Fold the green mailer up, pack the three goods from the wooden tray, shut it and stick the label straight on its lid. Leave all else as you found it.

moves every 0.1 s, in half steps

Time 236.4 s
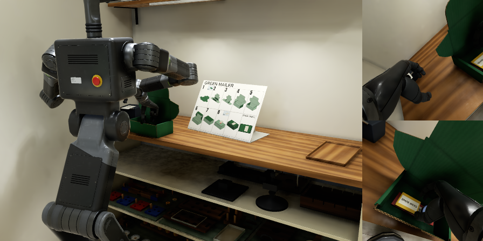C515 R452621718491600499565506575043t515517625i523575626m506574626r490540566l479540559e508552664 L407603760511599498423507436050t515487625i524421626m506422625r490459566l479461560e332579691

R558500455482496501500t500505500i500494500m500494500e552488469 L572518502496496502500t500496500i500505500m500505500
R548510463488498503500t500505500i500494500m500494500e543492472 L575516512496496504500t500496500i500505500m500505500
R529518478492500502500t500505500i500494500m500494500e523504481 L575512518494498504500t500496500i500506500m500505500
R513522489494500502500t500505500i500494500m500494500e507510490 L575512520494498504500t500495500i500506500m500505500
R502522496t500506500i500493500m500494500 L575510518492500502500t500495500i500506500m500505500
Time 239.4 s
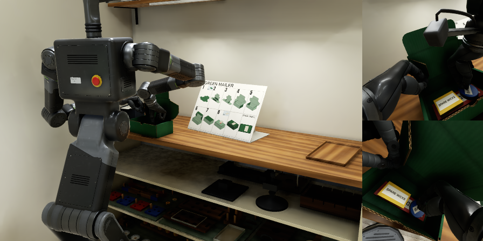C515 R462627711490599489564515575000t515540624i523545624m507547624r490542556l478542551e517553658 L443612733561579503438550439000t514456623i523451625m506449624r490458556l478459551e341599668

L536504500524504469500r500499499
L536504500524502471500r500499499
L534506502525500473500e514508495
L534504506523498477500r500499500e547524471
L534504506521498479500e573534452
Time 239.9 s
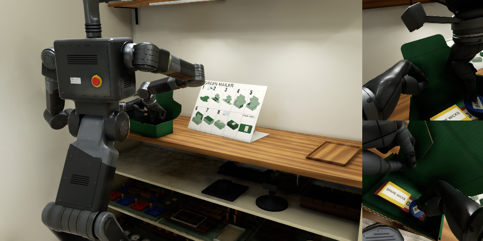C515 R462627711490599489564515575000t515540624i523545624m507547624r490543556l478542551e517553658 L452613735577561517452574452000t514456623i523451625m506450624r490457556l478458551e344601665

L530502508515500485500e568524464
L523500511e547512483
Rt502519493 Lm500506497e522504499
L506500504502500500500
Rt502518493i498497498
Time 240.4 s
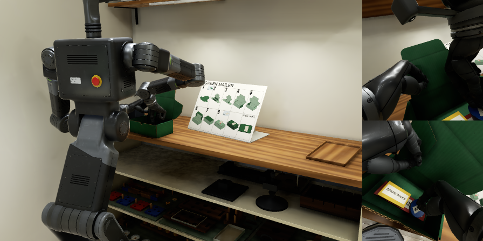C515 R462627711490599489564515575000t515540624i523545624m507547624r490543556l478542551e517553658 L456613736580556521457579456000t515456623i523451625m506452623r490457556l478458551e355604660

Rt502517494m498496498 L500500500498500502500
Rt502517493m498496497r500500501 L488498497491502511500
Rt503519492i499495498m499495497 L476498495483502519500
L466496492479502523500e411454563
Rr500500499 L463492490479500521500e440468533
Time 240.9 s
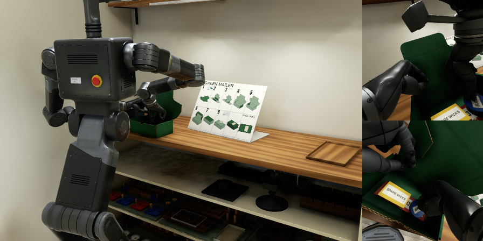C515 R462627711490599489564515575000t514541624i523546624m506547624r490543557l478542551e517553658 L450613734573567513447568449000t515456623i523451625m506451624r490457556l478458551e342599669

L463492488477500523500e472490502
L463494490475498525500e490500493
Ri498496498 L463494490476496529500e496502494
L463492490480496531500e496498502
L463490488482496533500
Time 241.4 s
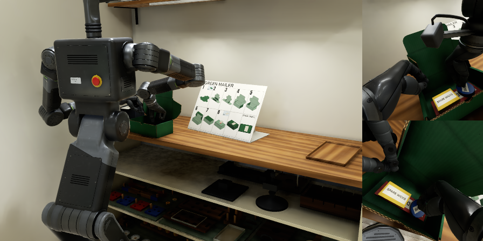C515 R462627711489599489564515576000t514541624i523546624m506548624r490543556l478542551e517553658 L440612731555584500435542436000t515456623i523451625m506450624r490457556l478458551e338597669

L465482484486494533500
L467476478490492535500
L469474476492492536500
L473476477494494532500
L485484487
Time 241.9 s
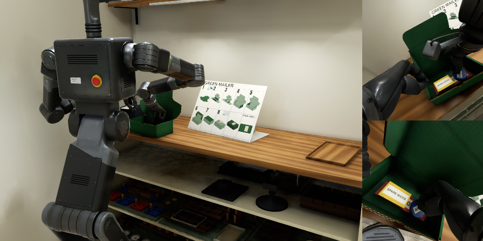C515 R462627711489599489564515576000t514541624i522546624m506548624r490543556l478542551e517553658 L431607726532595496432520430000t515456623i523451625m506450624r490457556l478458551e337595673

L496494494498500506500
hold
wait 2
L502500500
L502502502
hold
